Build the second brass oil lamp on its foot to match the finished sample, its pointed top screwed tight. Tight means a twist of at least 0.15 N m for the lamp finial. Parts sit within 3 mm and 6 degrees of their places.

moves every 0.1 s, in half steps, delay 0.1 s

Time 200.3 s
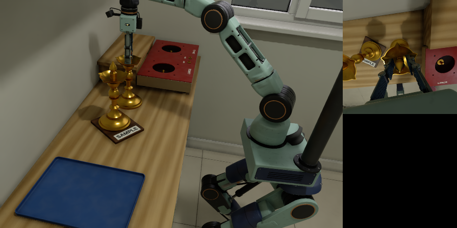C534 R466627537499600500500500600040e544565497

hold
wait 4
R502500500500500500460
hold
R500500500
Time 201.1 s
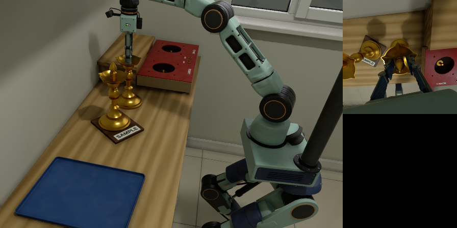C534 R466627537499600500498500600040e544565497

hold
hold
hold
hold
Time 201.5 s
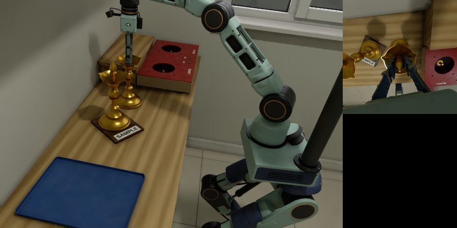C534 R466627537499600500498500600025e544565497

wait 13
R500500500
hold
hold
R500500500500504500500
R500500500500512500500
R500500500500520500500
R500500500500500500500
hold
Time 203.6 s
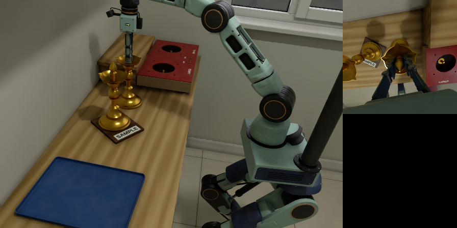C534 R466627537499600500505500600025e544565497

hold
hold
hold
R500500500500498500514
hold
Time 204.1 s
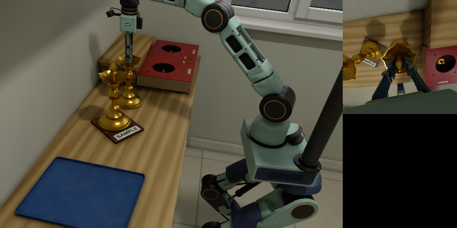C534 R466627537499600500502500600025e544565497

hold
hold
hold
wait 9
R500500500500500498494
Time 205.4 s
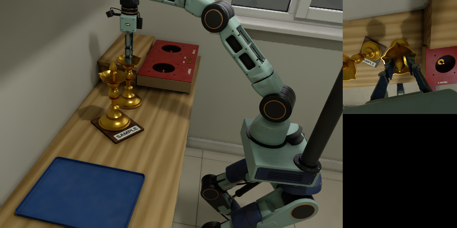C534 R466627537499600500501500600040e544565497

R498500500500500498461
R498500500500500498500
hold
hold
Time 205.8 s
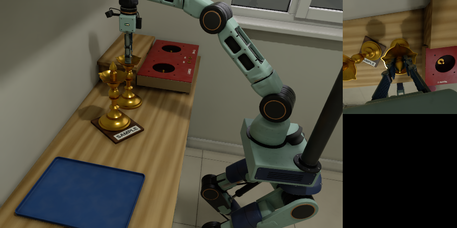C534 R466627537500600500501500600026e543566498

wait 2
R500500500500502500500
R500500502500504500500
hold
R500500500500500500500
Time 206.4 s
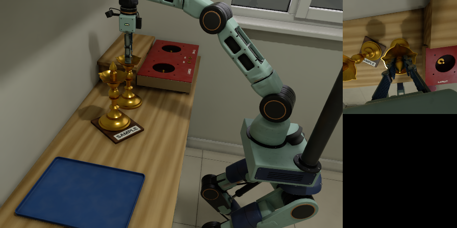C534 R466627537500600500502500600025e543567498

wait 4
R500500500500498500524
hold
R500500500500500500500
hold
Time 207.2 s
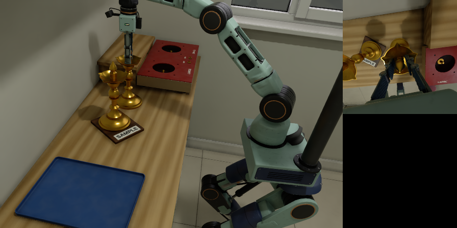C534 R466627537500600500501500600036e543567498

hold
hold
R500498500
R500490500
R500478498
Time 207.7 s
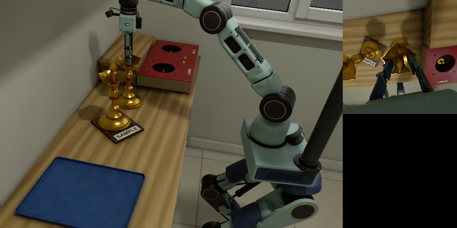C534 R466627537500600500501500600049e543567498

R502466498
R504456498500500500505
R508446499
R518438499500500500520
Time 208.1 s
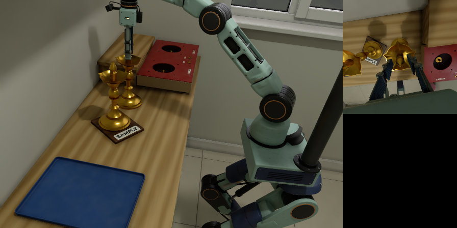C534 R466620537500600500501500600051e542567498

R534440495
R548452492500500500528
R557470489
R563484489500500498527
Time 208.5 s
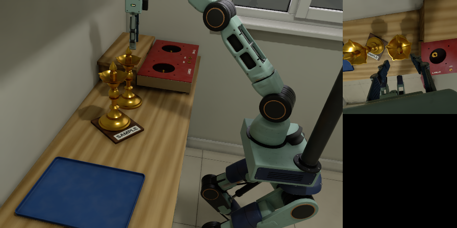C534 R473608536500600500501500600077e547562496

R567492487
R567494487500500500526
R569494484
R567496485500500500523
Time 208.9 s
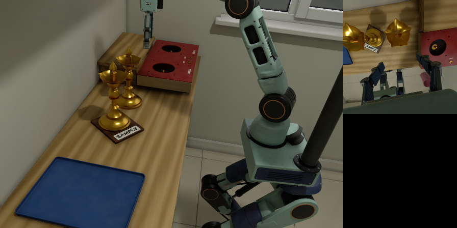C534 R486605533500600500501500600106e563549490

R557498487
R547498488498500498508
R533498491
R524498494
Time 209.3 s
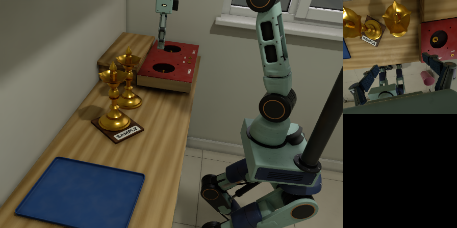C534 R499605530499600501501500600134e575542484

R514500497
R504500500
hold
hold
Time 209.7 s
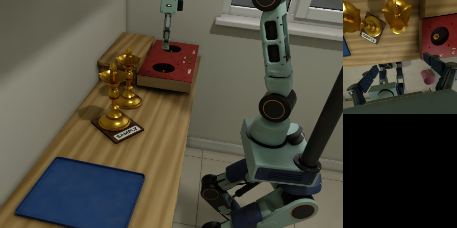C534 R504604529500600500501500600138e578541483

hold
hold
hold
hold
